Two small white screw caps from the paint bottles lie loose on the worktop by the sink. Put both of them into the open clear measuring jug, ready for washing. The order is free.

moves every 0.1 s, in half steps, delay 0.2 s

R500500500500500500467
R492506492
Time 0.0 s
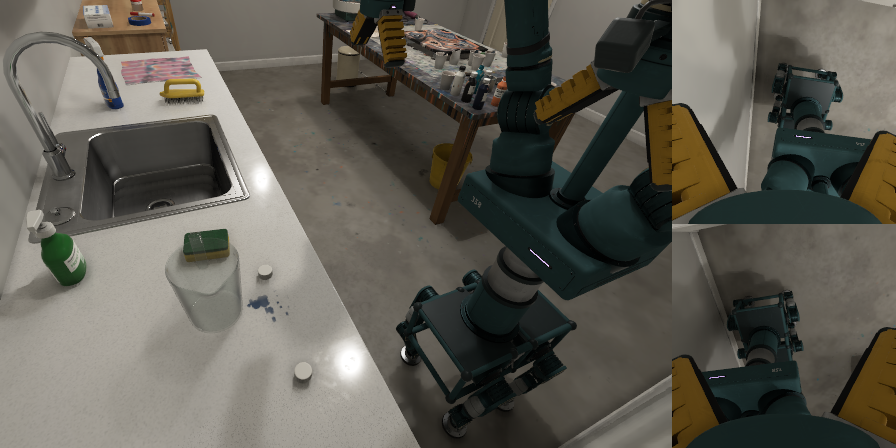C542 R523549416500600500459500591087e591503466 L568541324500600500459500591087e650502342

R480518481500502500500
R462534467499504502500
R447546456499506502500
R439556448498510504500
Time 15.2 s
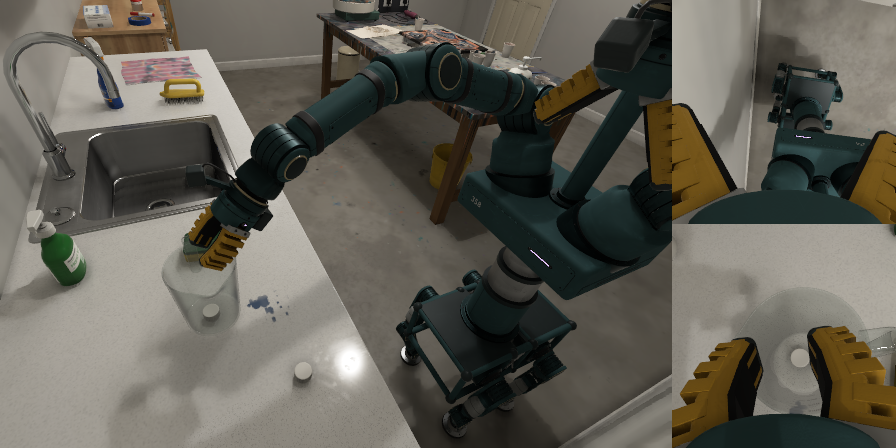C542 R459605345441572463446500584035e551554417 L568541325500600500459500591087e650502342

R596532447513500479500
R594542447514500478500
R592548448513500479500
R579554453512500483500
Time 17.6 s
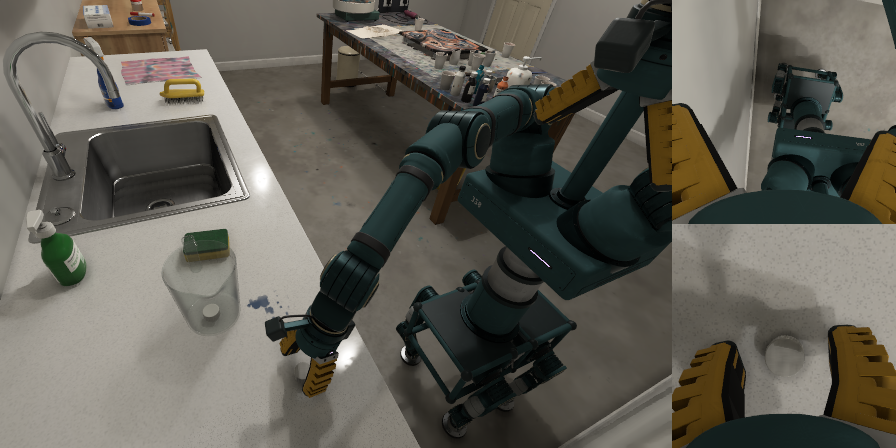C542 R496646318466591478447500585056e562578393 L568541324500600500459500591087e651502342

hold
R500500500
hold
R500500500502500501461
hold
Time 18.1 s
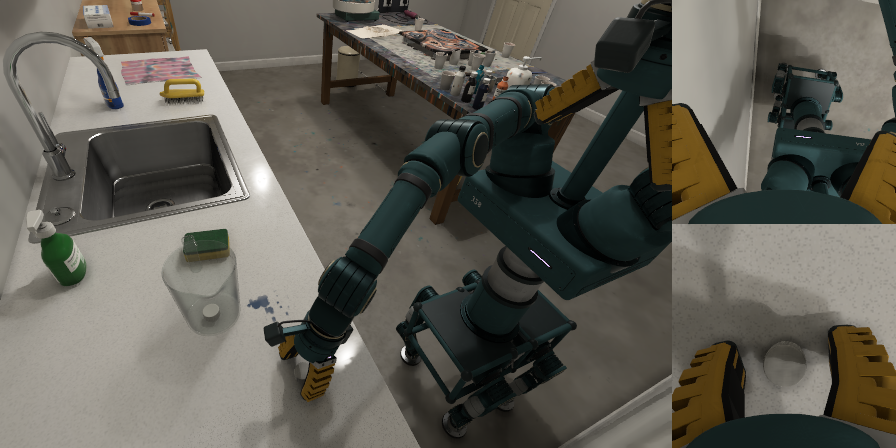C542 R496648317466591478446500584056e563580392 L568541325500600500459500591087e650502342

R500500500500500500500
hold
hold
hold
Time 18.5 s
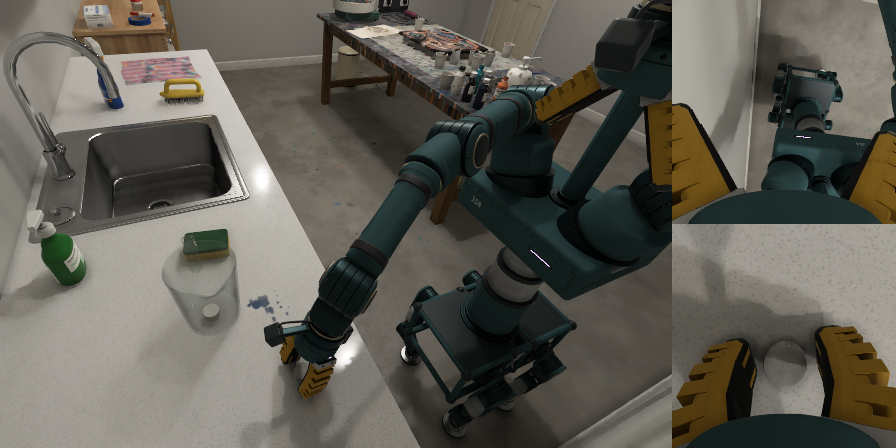C542 R496648317466591479447500584031e563580392 L568541324500600500459500591087e650502342

R500500500
R503486503
R507466505500500500493
R509442510498500504500
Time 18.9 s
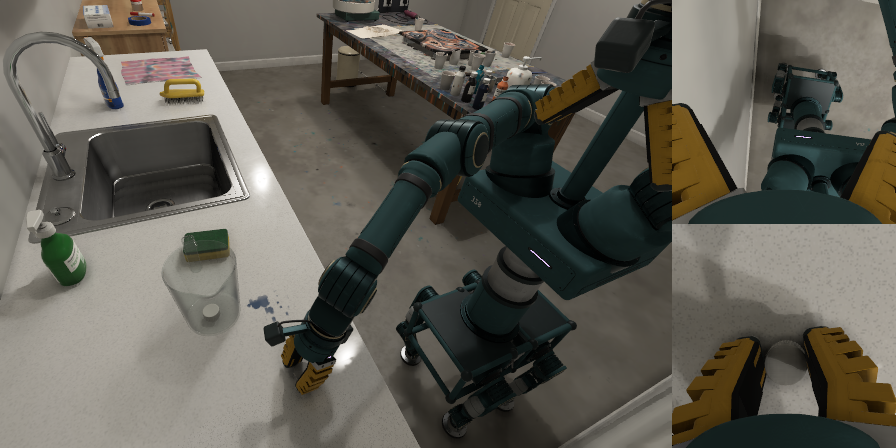C542 R496647318466591479447500585028e562579393 L568541324500600500459500591087e650502342

R507428518495500507500
R497416527494500508500
R483408536493500512500
R465412542492500514500
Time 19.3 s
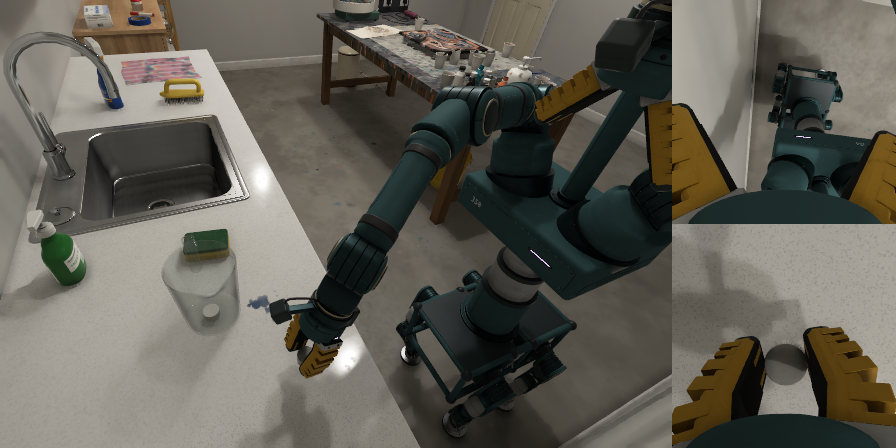C542 R498635320462590476447500584027e563566395 L568541324500600500459500591087e650502342

R451422544491500516500
R440432549488500517500e486458548
R432440554488500517500e483466551
R426452556488500517500e480478548
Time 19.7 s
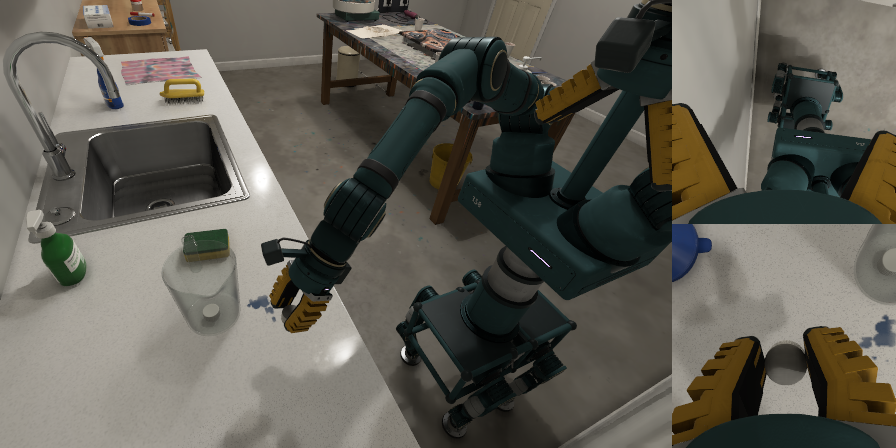C542 R490617329453583471446499584027e563549404 L568541324500600500459500591087e650502342

R425462553490500518500
R426480547492500514500
R424486540493500512500
R431494534494500508500
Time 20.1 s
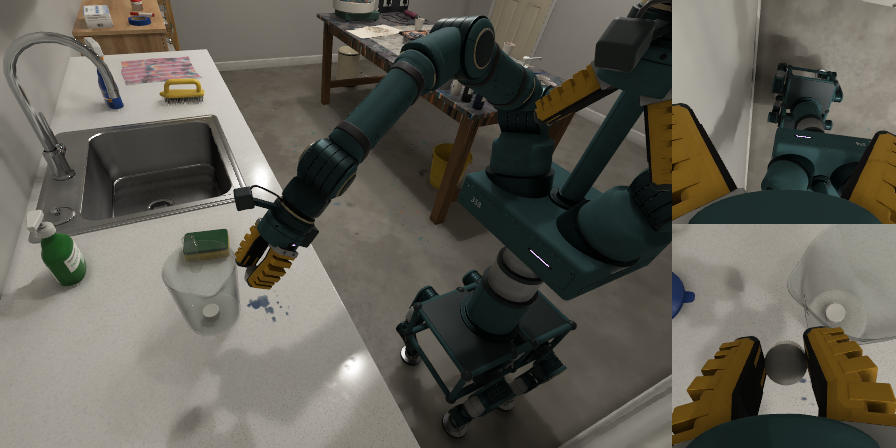C542 R473607342443574465446499584027e557544415 L568541325500600500459500591087e650503342

R442494530495500507500
R456496521496500505500
R468500515
R482500507
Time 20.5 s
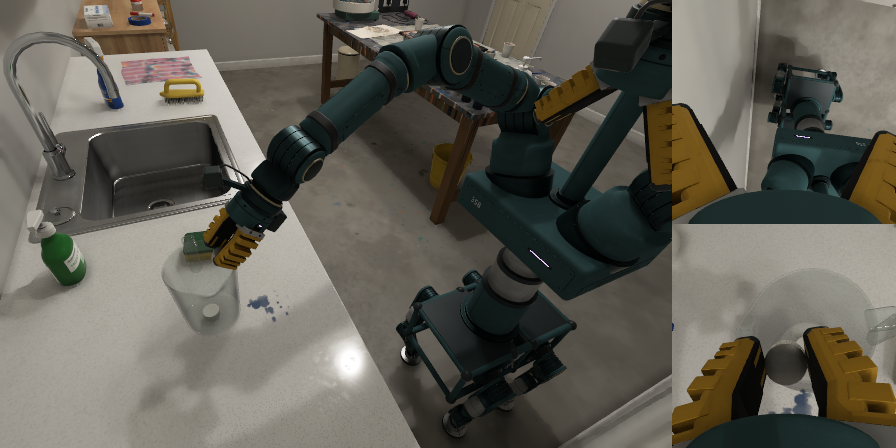C542 R460606348439570462447500585027e552550420 L568541325500600500459500591087e650503342

R492500503
R500500500
hold
R498502499
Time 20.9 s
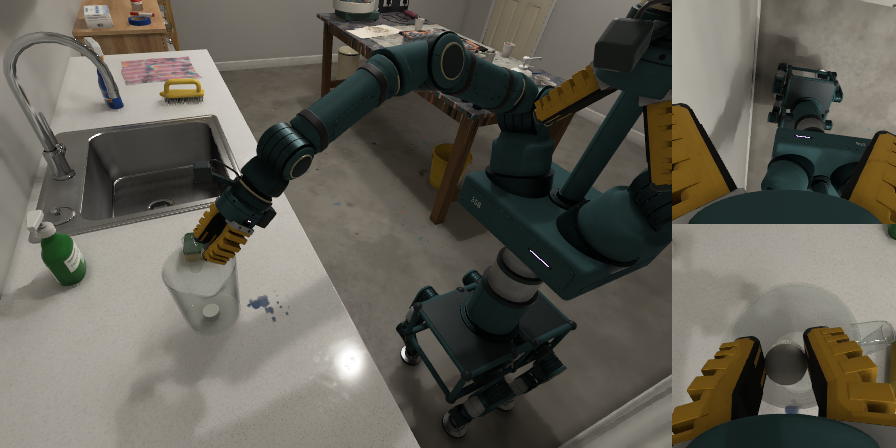C542 R458606349439569462447500585027e550552420 L568541325500600500459500591087e650503342

R482506492
R466514488
R463532489
R472546490
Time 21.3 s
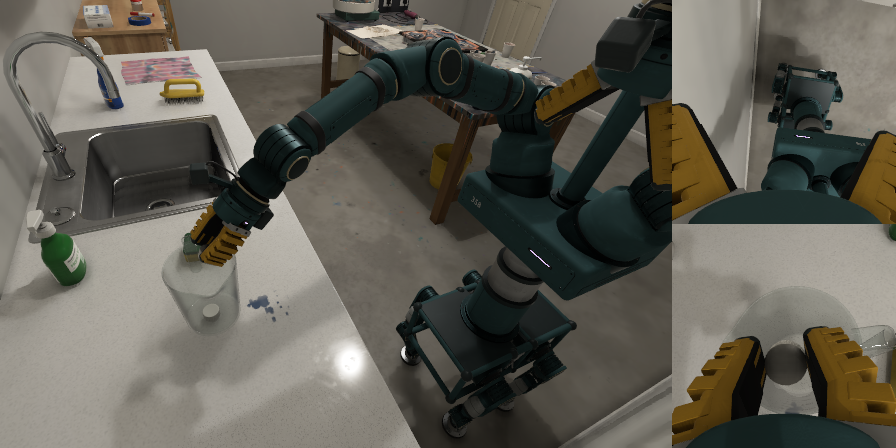C542 R455607348439570462447500585027e549559418 L568541325500600500459500591087e650503342

R480550491499502502500
R484546491
R488538493
R493528495
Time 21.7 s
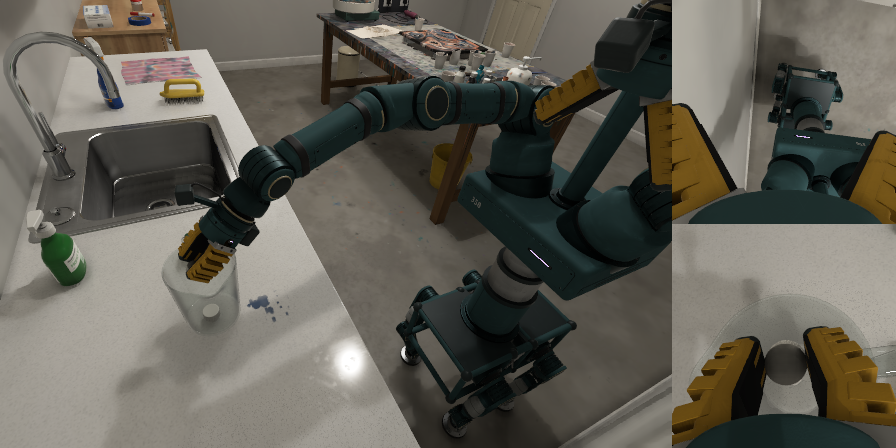C542 R450617346439569462447500585027e547574414 L568541325500600500459500591087e650503342

R497514497
hold
hold
hold
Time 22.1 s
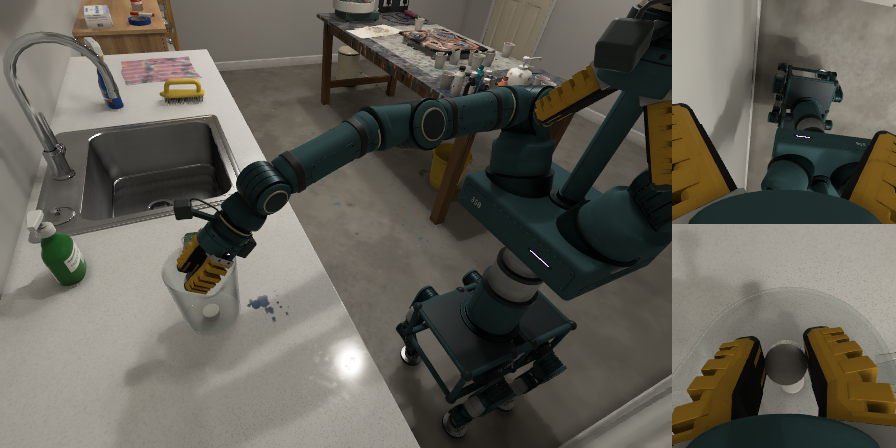C542 R449621345438569462447500585027e548580412 L568541324500600500459500591087e650503342

R500500500500500500514
R500500500500500500510
hold
R500500500
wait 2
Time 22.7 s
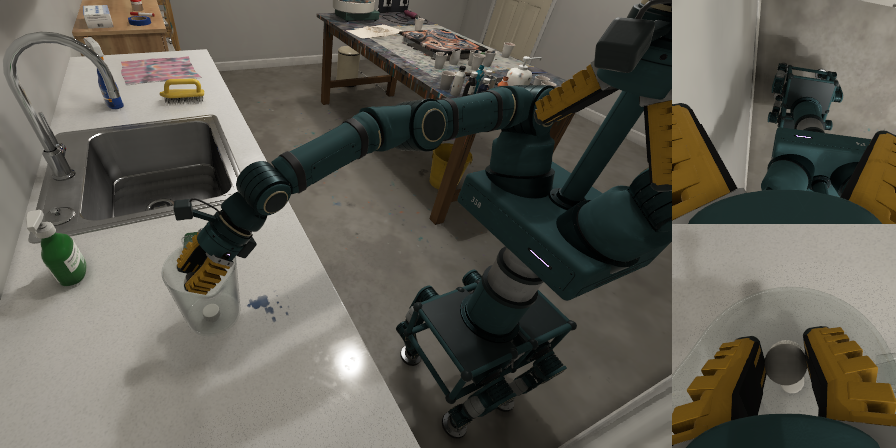C542 R449621345438569462447500585036e548580412 L568541324500600500459500591087e650503342

R502496501
R506484502
R510466507
R517448512
